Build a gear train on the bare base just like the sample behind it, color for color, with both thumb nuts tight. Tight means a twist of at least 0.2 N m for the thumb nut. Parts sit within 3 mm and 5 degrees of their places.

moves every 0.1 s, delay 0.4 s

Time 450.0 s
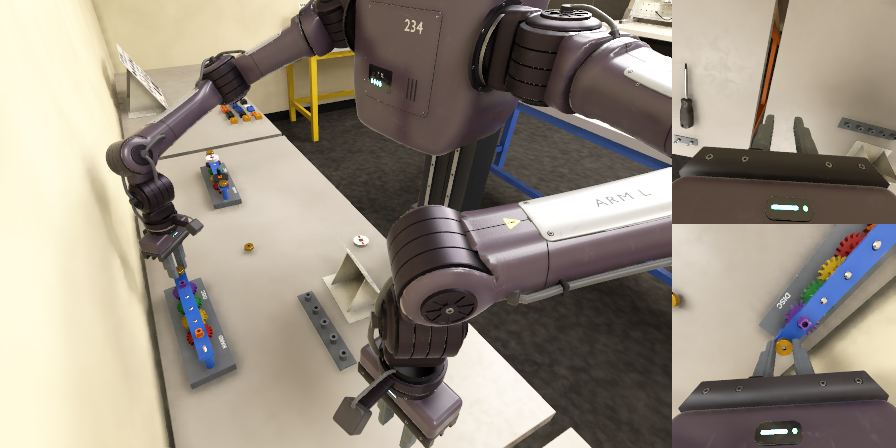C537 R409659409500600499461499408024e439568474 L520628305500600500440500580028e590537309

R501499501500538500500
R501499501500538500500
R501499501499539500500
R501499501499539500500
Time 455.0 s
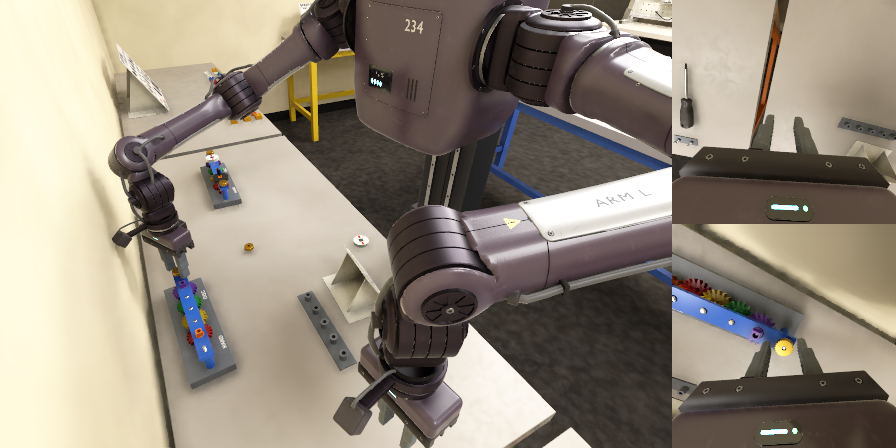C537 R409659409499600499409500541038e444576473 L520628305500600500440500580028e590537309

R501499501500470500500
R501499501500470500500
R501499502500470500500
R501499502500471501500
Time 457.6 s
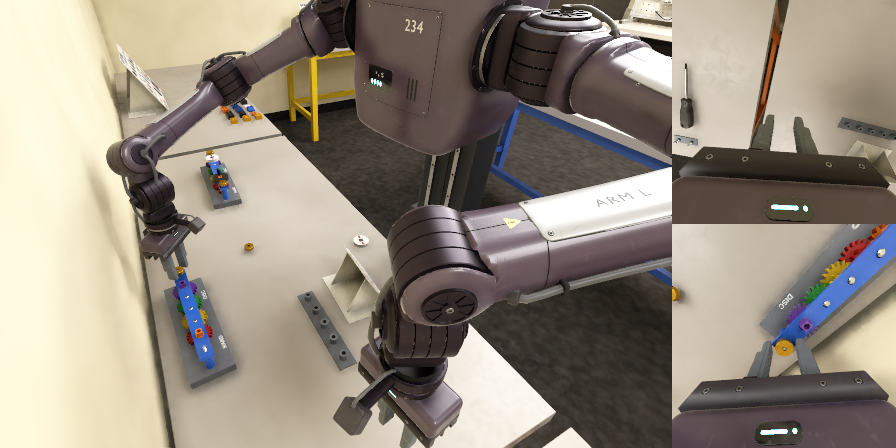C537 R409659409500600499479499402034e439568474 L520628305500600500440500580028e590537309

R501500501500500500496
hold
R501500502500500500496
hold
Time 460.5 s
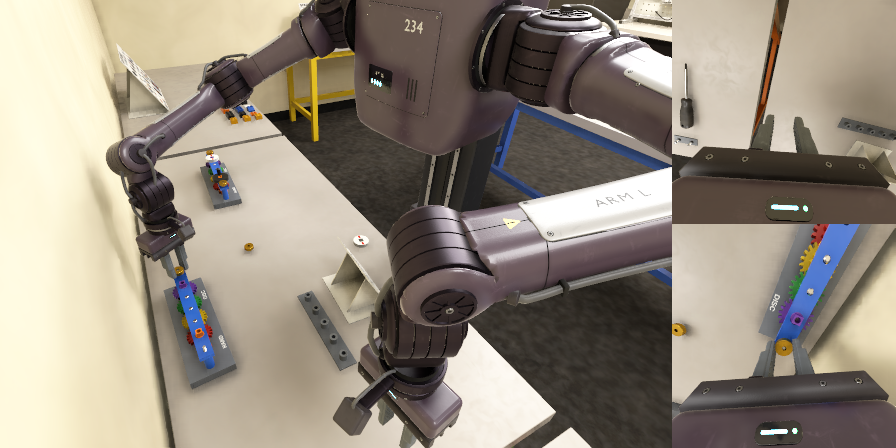C537 R409659408500600499442499418024e440570474 L520628305500600500440500580028e590537309

R501499502499538500500
R501499502499538500500
R501499502500539500500
R501499502500539500500
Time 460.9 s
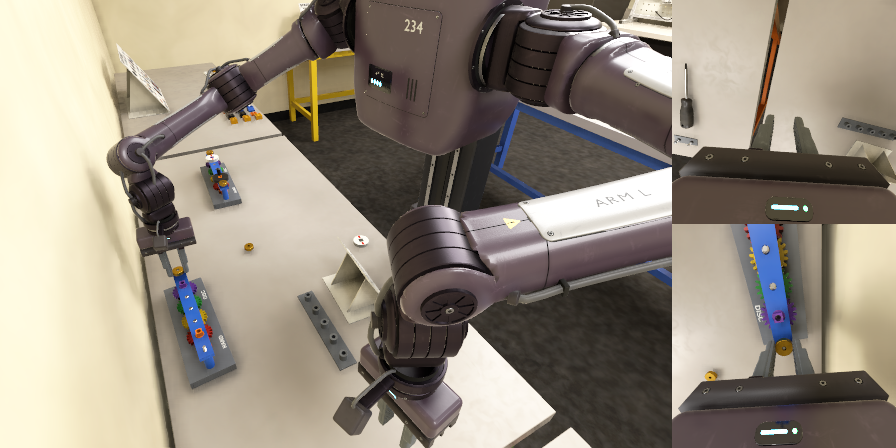C537 R409659408499600499404499473024e442573474 L520628305500600500440500580028e590537309

R501499502500538500500
R501499502500538499500
R501499502500539499500
R501499502500539500500
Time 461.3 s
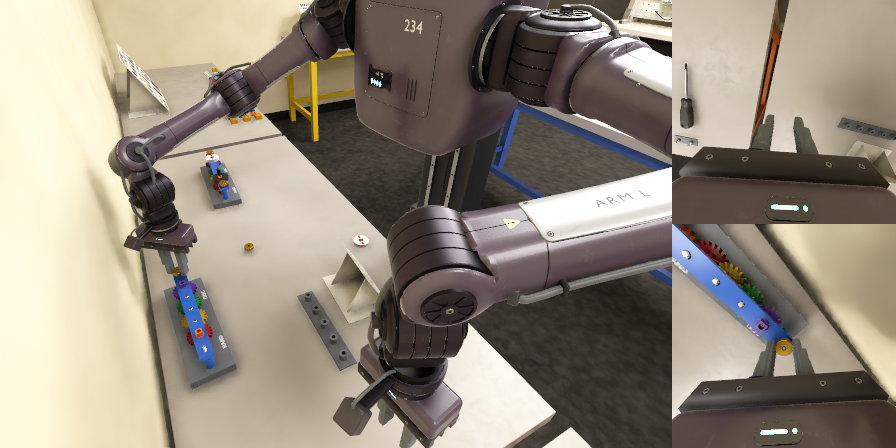C537 R409659408499600499403499524024e443576474 L520628305500600500440500580028e590537309

R501499501500538500500
R501499501500538500500
R501499502499538500500
R501499502499538500500
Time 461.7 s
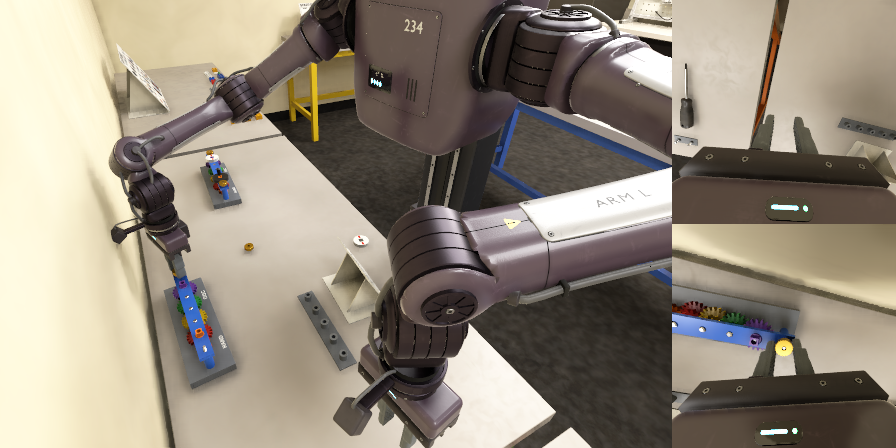C537 R409659409499600500440499580024e446579473 L520628305500600500440500580028e590537309

R501499501500539500500
R501499501500530500500
R501499501500514500500
hold
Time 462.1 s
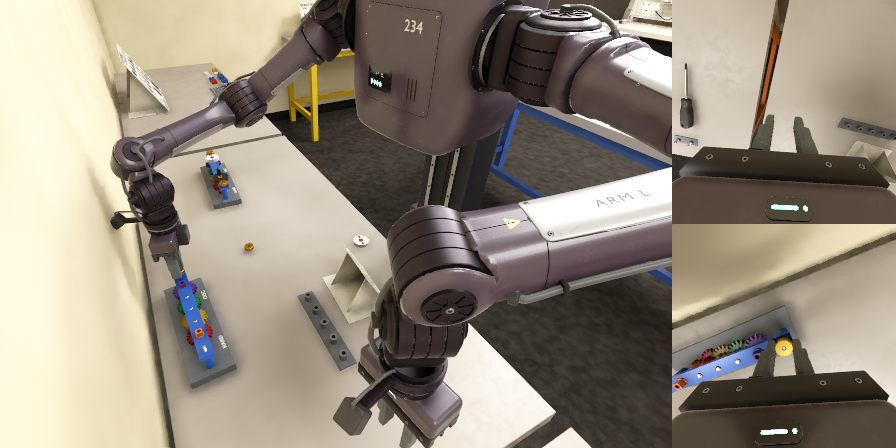C537 R409659409499600500494500600024e448581472 L520628305500600500440500580028e590537309

hold
R501499501500500500515
R501499501500500500514
hold
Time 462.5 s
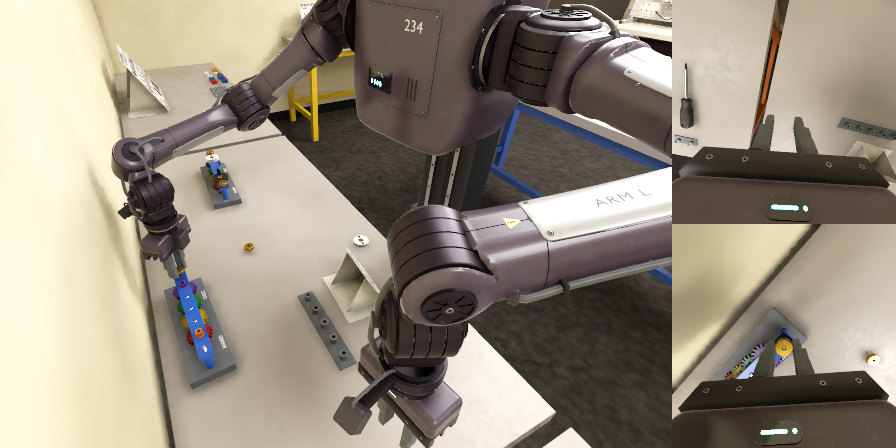C537 R409659409499600501522500598024e449582471 L520628305500600500440500580028e590537309

hold
hold
hold
hold
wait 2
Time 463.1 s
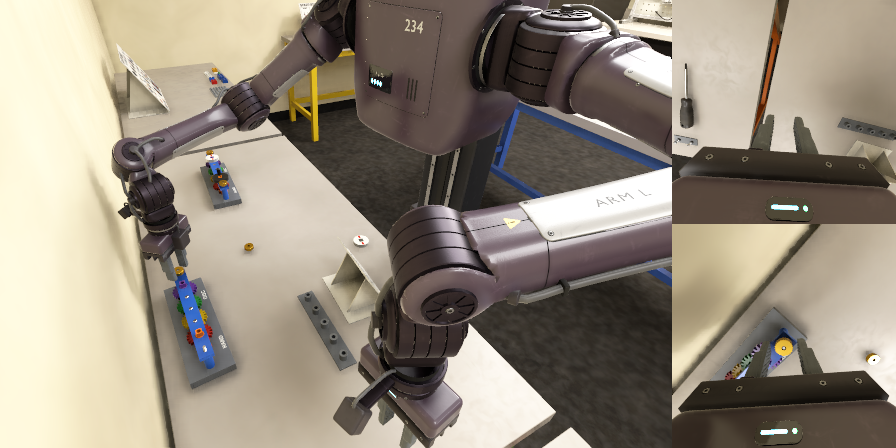C537 R409659409499600501522499598038e449582471 L520628305500600500440500580028e590537309

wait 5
R501499501500493500500
R501499501500481500500
R500499502500473500500
R500500502500470500500
R501500501500470500500
R501499501500470500500
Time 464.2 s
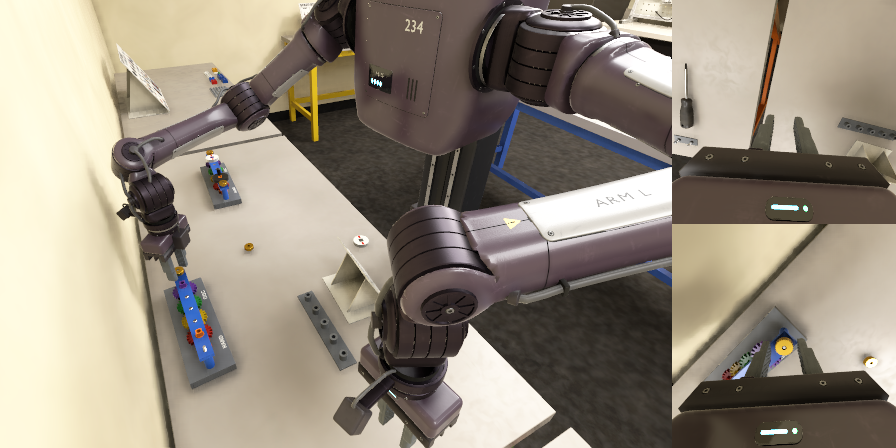C537 R409659409499600501513499599038e448582471 L520628305500600500440500580028e590537309

R501498501499470500500
R500499501499470500500
R500500502500471500500
R501499502500471501500
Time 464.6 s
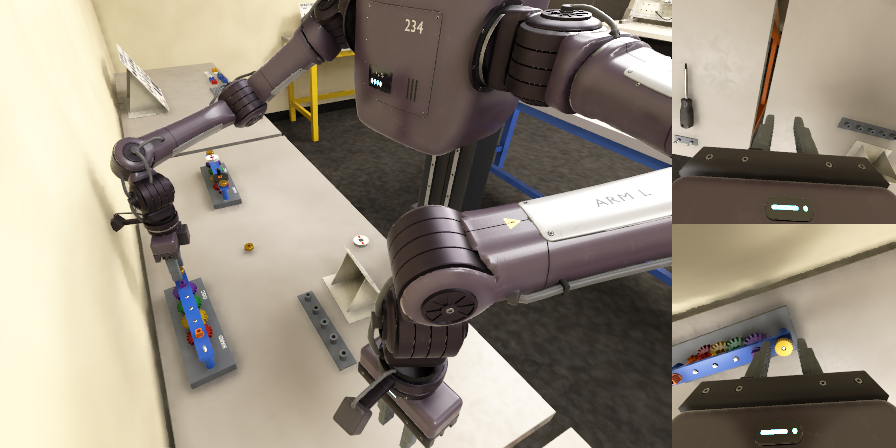C537 R409659409499600500468499595038e447581472 L520628305500600500440500580028e590537309

R501499501500470501500
R501499501500470500500
R501499501500471500500
R501499501500470500500
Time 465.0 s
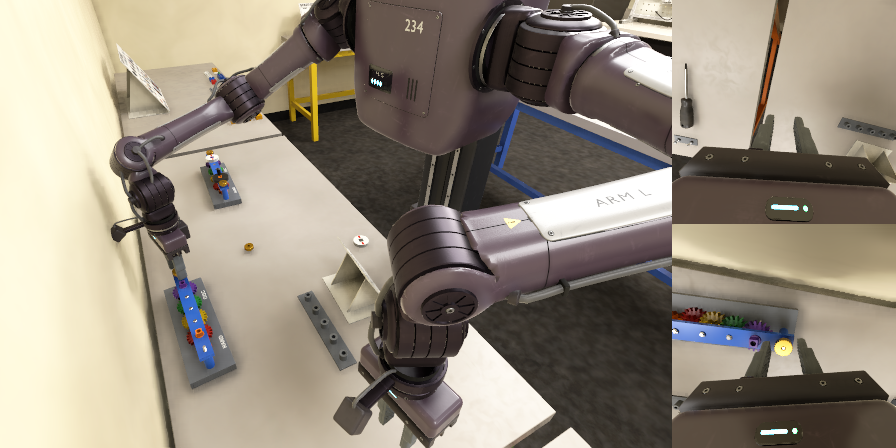C537 R409659409498600499425499566038e445578474 L520628305500600500440500580028e590537309

R501499500500470500500
R501499501500470500500
R501500501500470500500
R500499501500471500500
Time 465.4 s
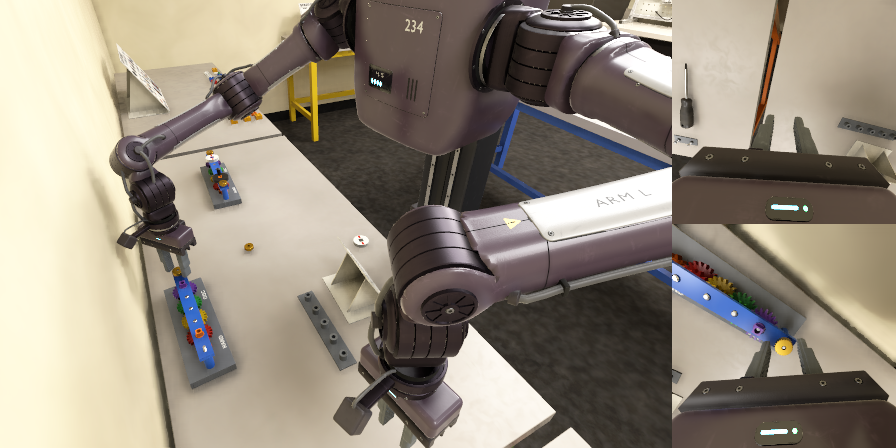C537 R409659409499600499403499525038e444576474 L520628305500600500440500580028e590537309

R501499501500471500500
R501499501500470501500
R501499501500470501500
R501499502500471500500
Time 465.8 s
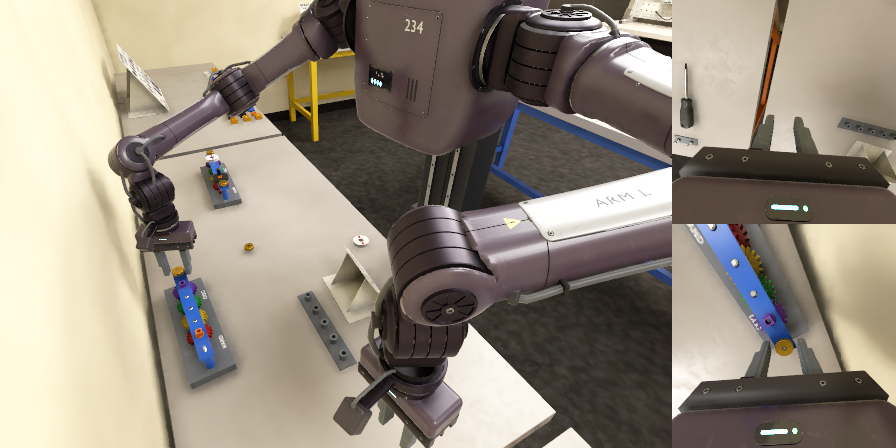C537 R409659408500600498402499479038e442574474 L520628305500600500440500580028e590537309

R501500502500471500500
R500499501500470500500
R500499500500470500500
R501499501500470500500
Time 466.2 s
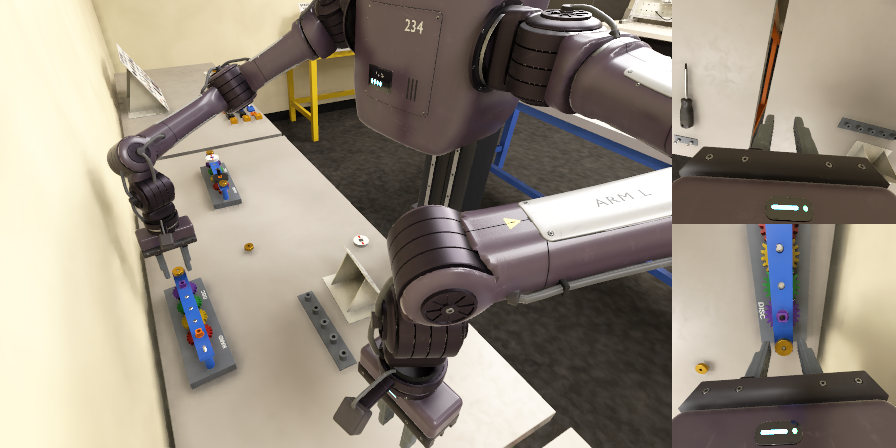C537 R409659409500600499422499438038e441572474 L520628305500600500440500580028e590537309

R501499501500470500500
R501499501500478500500
R501500502500490500500
hold
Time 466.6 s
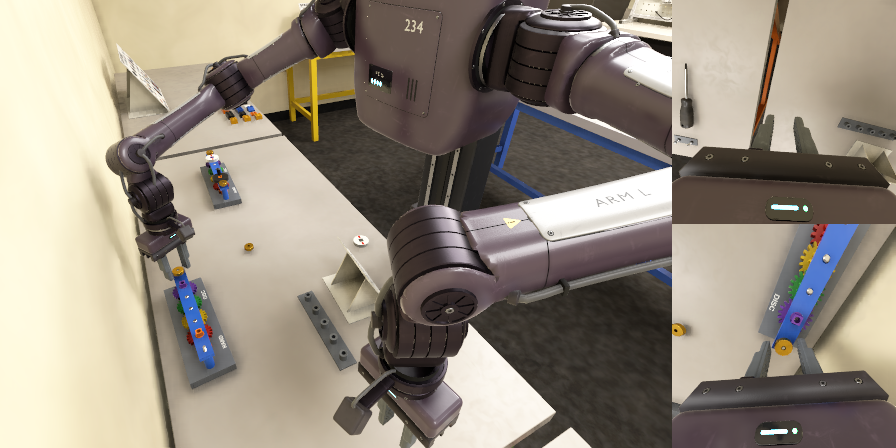C537 R409659408501600499459499409038e440570473 L520628305500600500440500580028e590537309

hold
hold
hold
hold
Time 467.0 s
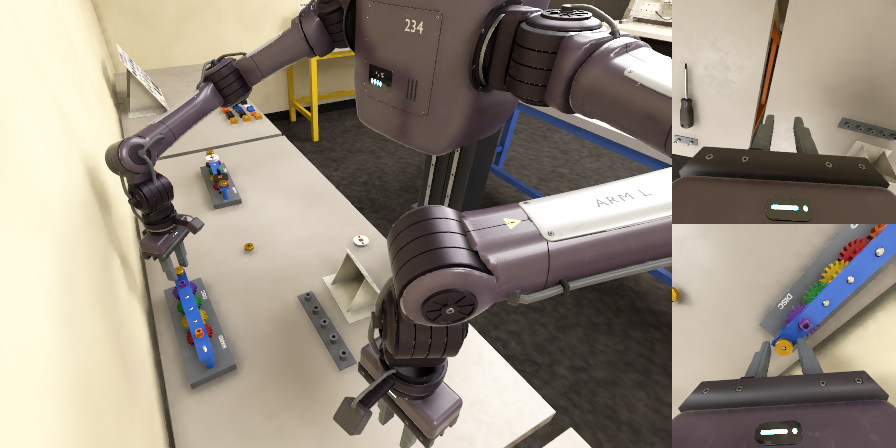C537 R409659409501600499478499402038e440569473 L520628305500600500440500580028e590537309

hold
R500499501499500500496
hold
R501499501500500500500
hold
R501499501500500500496
hold
R501499501500500500496
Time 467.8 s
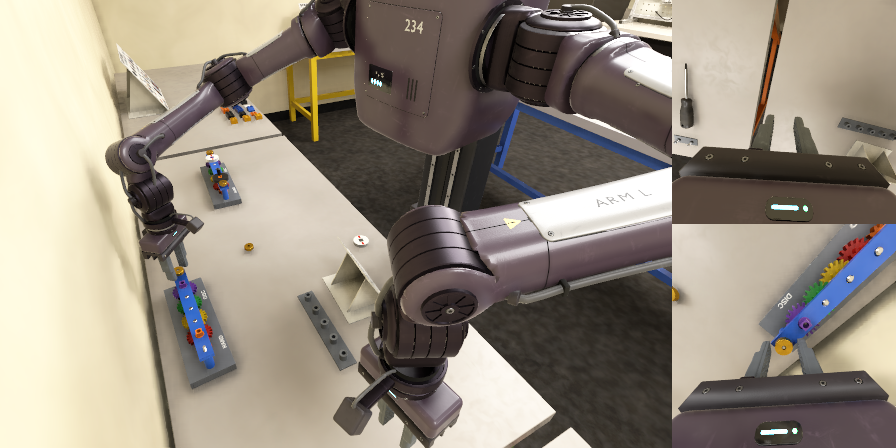C537 R409659409501600499478499402037e440569474 L520628305500600500440500580028e590537309

hold
R500499501500500500496
hold
R500500501500500500496
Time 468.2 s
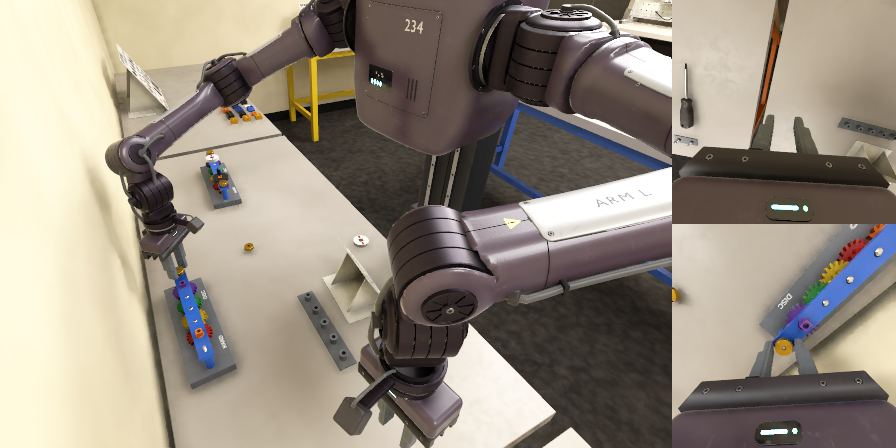C537 R409659409501600499478499402026e440569473 L520628305500600500440500580028e590537309

hold
R500500501500500500496
hold
hold
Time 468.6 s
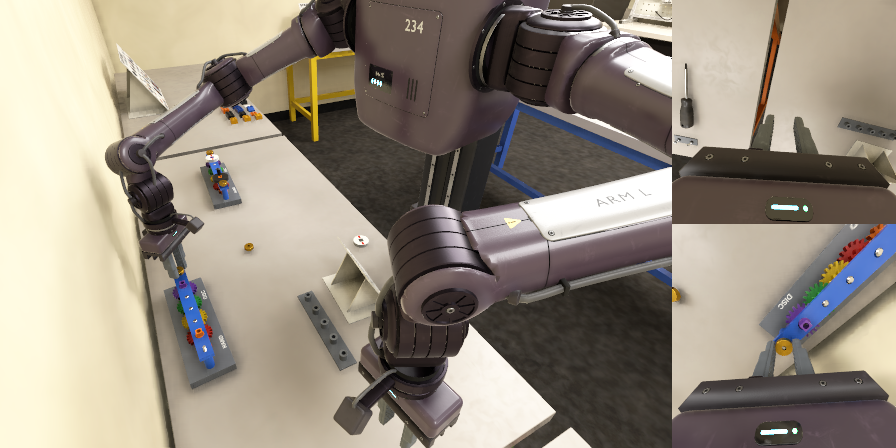C537 R409659409501600499478499402024e440569473 L520628305499600500440500580028e590537309

R501499501
hold
hold
hold
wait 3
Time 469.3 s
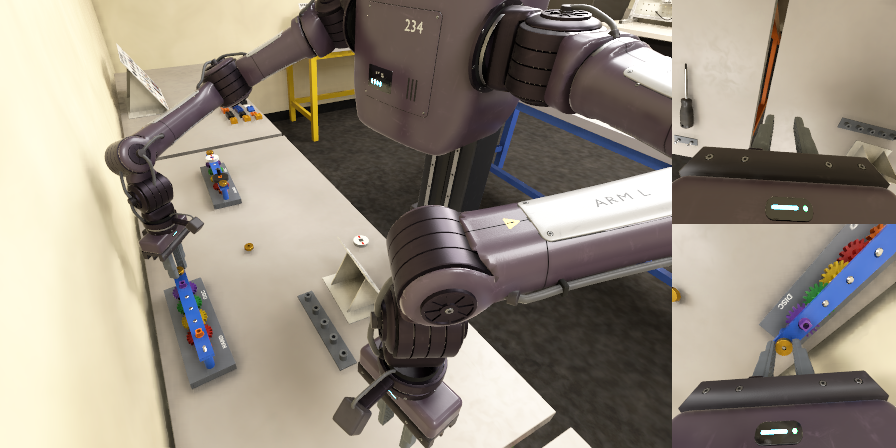C537 R409659409501600499478499402024e440569473 L520628305500600500440500580028e590537309

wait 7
R501499501500509501500
R501499501500525500500
R501499501499535500500
R501499501500538500500
R500499501500538500500
R500499501500538500500
R500499501500539500500
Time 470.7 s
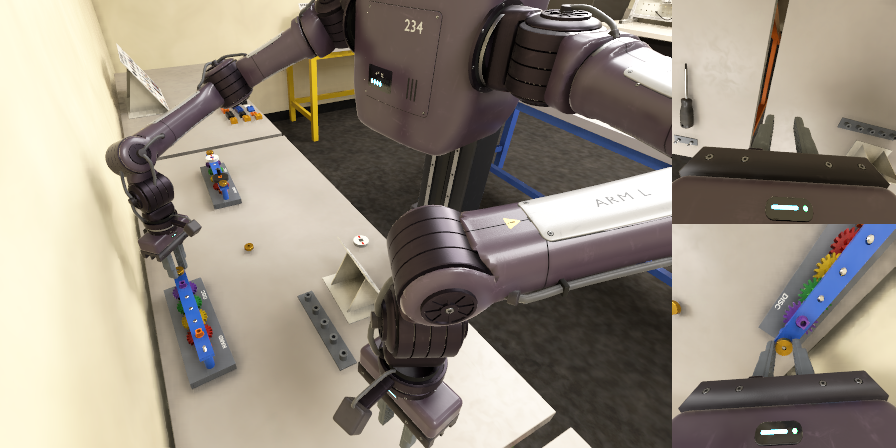C537 R409659409501600499454499411024e440571474 L520628305500600500440500580028e590537309

R500499501499539500500
R500499501499538500500
R500499501500538500500
R500499501500539500500
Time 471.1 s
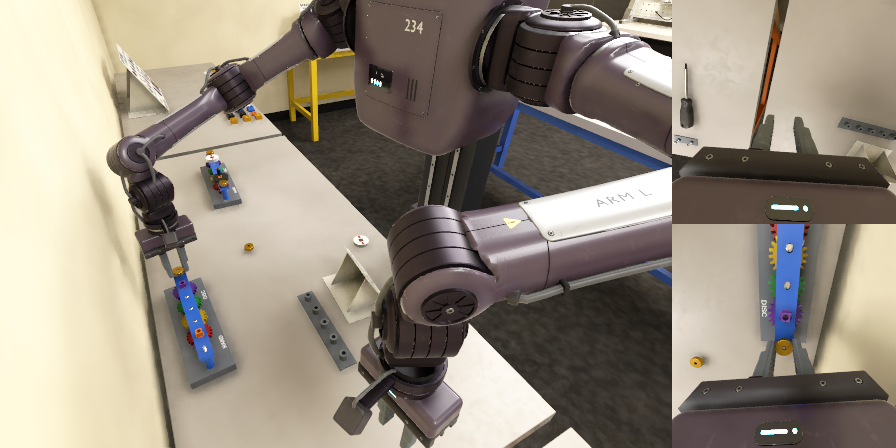C537 R409659408500600499416499446024e442573474 L520628305500600500440500580028e590537309

R501499501500539500500
R501499501500538500500
R501499501500538500500
R501499501499539500500
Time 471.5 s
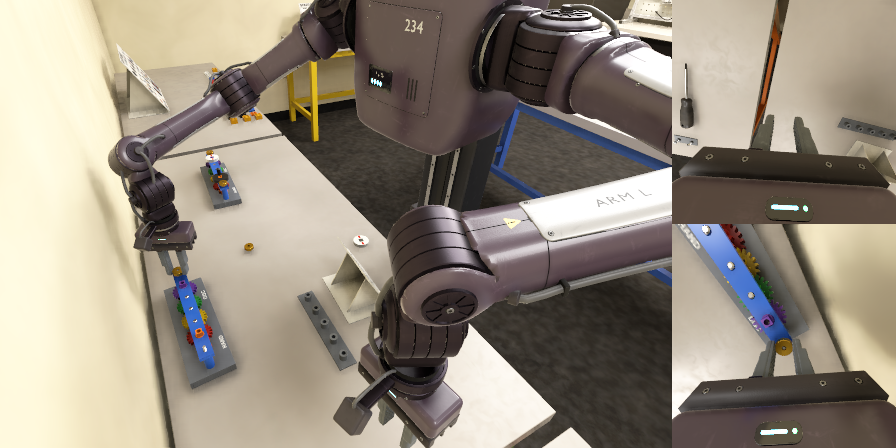C537 R409659408499600499400499510024e444576473 L520628305500600500440500580028e590537309

R501499501499539500500
R501499501500538500500
R501499501500538500500
R501499501500539500500
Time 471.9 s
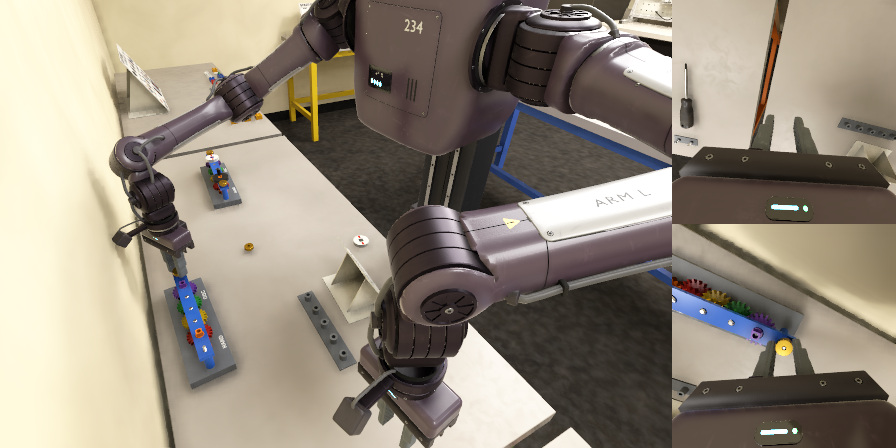C537 R409659409499600500423499564024e446579473 L520628305500600500440500580028e590537309

R501499501500538500500
R501499501499538500500
R501499501499530500500
R501499501500514500500
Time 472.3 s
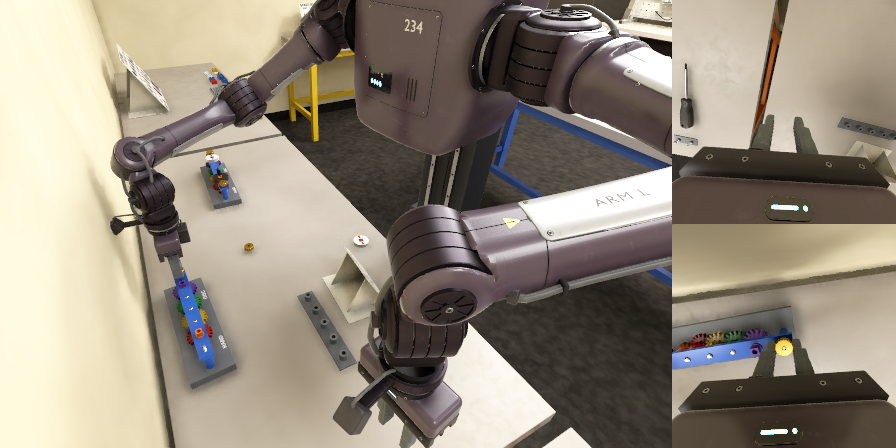C537 R409659409498600500466499594024e447581472 L520628305500600500440500580028e590537309

hold
hold
R501499501500500500514e496495499
hold
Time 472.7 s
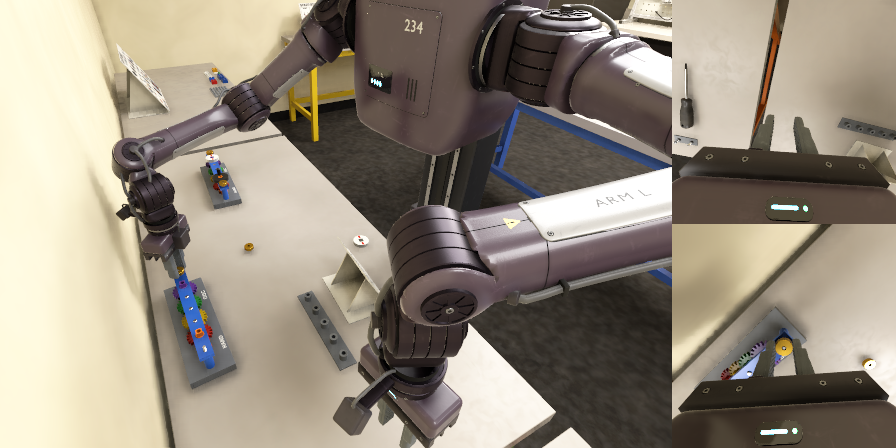C537 R409659409499600501522499598024e449583471 L520628305500600500440500580028e590537309

hold
hold
hold
hold
